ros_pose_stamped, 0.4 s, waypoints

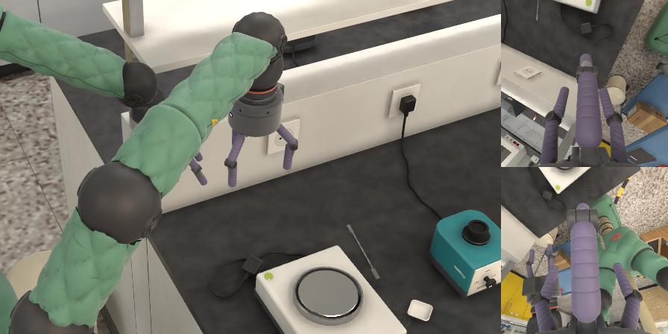R 496 11 457, 0 0 -100, 0 -100 0, 102. L 467 189 315, 41 -2 -91, -68 -67 -29, 57. Camera -19 -892 1351, 37 66 -65, 89 -46 4
right_pose: {position: {x: 0.4955, y: 0.0108, z: 0.4572}, orientation: {x: 1.000, y: 0.000, z: -0.001, w: 0.001}}
right_gripper: {position: 0.1019}
left_pose: {position: {x: 0.4670, y: 0.1886, z: 0.3154}, orientation: {x: -0.893, y: 0.398, z: -0.195, w: 0.076}}
left_gripper: {position: 0.0572}

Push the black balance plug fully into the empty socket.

right_pose: {position: {x: 0.4950, y: 0.0109, z: 0.4458}, orientation: {x: 1.000, y: 0.000, z: -0.001, w: 0.000}}
right_gripper: {position: 0.1020}
left_pose: {position: {x: 0.5635, y: 0.1590, z: 0.1926}, orientation: {x: -0.808, y: 0.519, z: -0.259, w: 0.100}}
